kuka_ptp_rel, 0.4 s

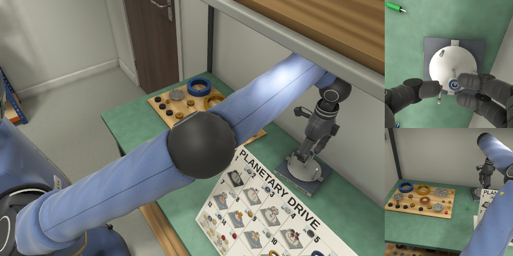R joints 134 25 -143 67 -80 47 102, 909 -403 114, 1 -1 -100, 97 26 0, 22, tips 0 -23 159, 15 21 160, -15 21 160. Torso joints 341. Base. Camera 293 -747 844, 34 62 -71, 87 -49 -2

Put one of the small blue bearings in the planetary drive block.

PTP_REL {A1 -0.31, A2 1.38, A3 0.42, A4 2.56, A5 1.82, A6 -1.60, A7 2.33}
GRIP(21.7)
SET_torso({t1 -1.9})
